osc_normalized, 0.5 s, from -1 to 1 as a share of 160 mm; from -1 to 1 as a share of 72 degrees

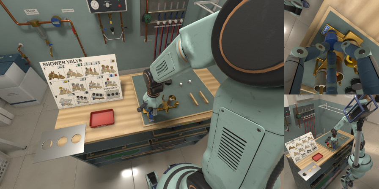R 347 41 106, -1 0 -100, 100 0 -1, 10, tips 0 -12 147, 11 6 147, -11 6 147. Base. Head -17 52. Camera 44 188 669, 59 -18 -78, -30 -96 0

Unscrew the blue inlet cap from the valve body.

[-0.001, 0.002, 0.001, -0.015, 0.000, -0.833, 0.87, 0.000, 0.000, 0.000, 0.000, 0.000, 0.000, 0.000, 0.000, 0.000, 0.000, 0.000, 0.000, 0.000, 0.000]
